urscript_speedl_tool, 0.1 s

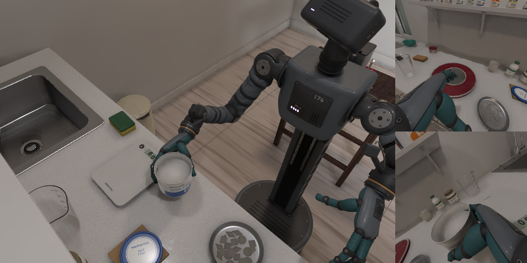R -65 732 480, 18 37 -91, -98 0 -19, 96, tips 14 -6 124, 19 108 121, 2 106 126, -14 103 122, -28 103 103. L 281 624 267, -67 74 5, 7 0 100, 96, tips 15 30 112, 21 -123 113, 4 -124 114, -13 -124 111, -29 -119 91. Camera 822, 0 74 67, 100 0 0

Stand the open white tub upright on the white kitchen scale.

speedl(in_tool([-0.035, 0.154, -0.073, -0.48, -0.05, 0.12]), a=5) # right
rq_move(35) # right
set_thumb([0.000, 0.000, 0.000]) # right
set_index([0.000, 0.000, 0.000]) # right
set_middle([0.000, 0.000, 0.000]) # right
set_ring([0.000, 0.000, 0.000]) # right
set_little([0.000, 0.000, 0.000]) # right
speedl(in_tool([0.000, 0.000, 0.000, 0.00, 0.00, 0.00]), a=5) # left
rq_move(0) # left
set_thumb([0.000, 0.000, 0.000]) # left
set_index([0.000, 0.000, 0.000]) # left
set_middle([0.000, 0.000, 0.000]) # left
set_ring([0.000, 0.000, 0.000]) # left
set_little([0.000, 0.000, 0.000]) # left
